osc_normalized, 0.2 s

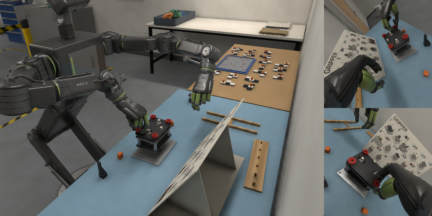R 454 -112 132, 0 1 -100, 98 21 0, 17, tips 14 31 124, 24 63 125, 6 63 125, -10 41 57, -22 41 52. L 609 121 162, 1 0 -100, -10 99 0, 29, tips 15 -25 124, 23 -69 125, 7 -70 126, -10 -40 66, -22 -39 60. Base. Camera 930 -748 673, -43 75 -50, 87 49 -2

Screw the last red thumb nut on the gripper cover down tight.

[0.005, -0.001, 0.000, -0.001, 0.004, -0.609, 0.96, 0.000, 0.000, 0.000, 0.000, 0.000, 0.000, 0.000, 0.000, 0.000, 0.000, 0.000, 0.000, -0.002, 0.007, -0.007, 0.000, 0.000, 0.000, 0.000, 0.000, 0.000, 0.39, 0.000, 0.000, 0.000, 0.000, 0.000, 0.000, 0.000, 0.000, 0.000, 0.000, 0.000, 0.000, 0.000, 0.000, 0.000, 0.000, 0.000, 0.000]
